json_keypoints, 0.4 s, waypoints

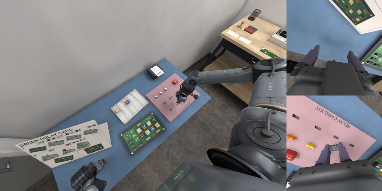R 299 -478 943, 0 0 -100, -64 77 0, 30. L 276 251 960, 0 0 -100, 17 -99 0, 94. Base. Camera 209 -38 1739, 34 -27 -90, -61 -79 0
{"right": {"points": [298.7, -478.3, 1062.9, 314.6, -497.4, 942.9, 282.5, -459.3, 943.0]}, "left": {"points": [275.6, 250.4, 1080.3, 285.1, 194.5, 960.2, 266.1, 306.9, 960.4]}, "base": [0.0, 0.0, 0.000]}

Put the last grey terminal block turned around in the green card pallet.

{"right": {"points": [312.7, -386.2, 1062.5, 333.2, -388.2, 942.5, 292.6, -384.4, 942.4]}, "left": {"points": [275.7, 250.3, 1080.1, 285.2, 194.3, 960.0, 266.2, 306.7, 960.2]}, "base": [-0.5, 0.3, 0.000]}
